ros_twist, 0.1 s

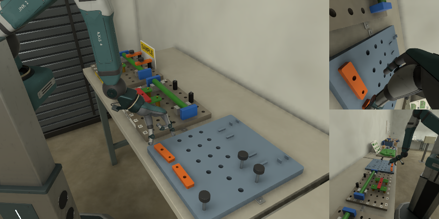R 59 -469 953, -44 -30 -85, 62 -78 -5, 53, tips 15 -1 124, 15 90 126, 6 44 74. Base. Camera -649 -577 1529, 83 11 -54, 9 -99 -6

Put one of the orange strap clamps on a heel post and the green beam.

twist: {linear: {x: -0.001, y: 0.003, z: -0.064}, angular: {x: 0.00, y: 0.00, z: 0.00}}
gripper: {position: 0.044}
thumb: {thumb_x: 0.000, thumb_y: 0.000, thumb_z: 0.000}
index: {index_x: 0.001, index_y: -0.047, index_z: 0.000}
middle: {middle_x: 0.000, middle_y: 0.000, middle_z: 0.000}
cmd_vel: {linear: {x: 0.000, y: 0.000}, angular: {z: 0.00}}
